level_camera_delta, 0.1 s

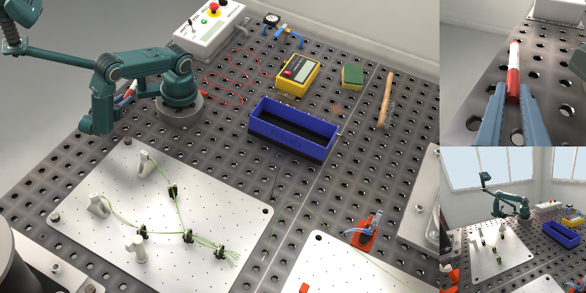R -266 1007 1024, 26 40 88, 96 0 -29, 17. Camera 1020, 3 77 64, 100 -4 0

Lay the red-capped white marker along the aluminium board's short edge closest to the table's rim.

R501496492500502500495
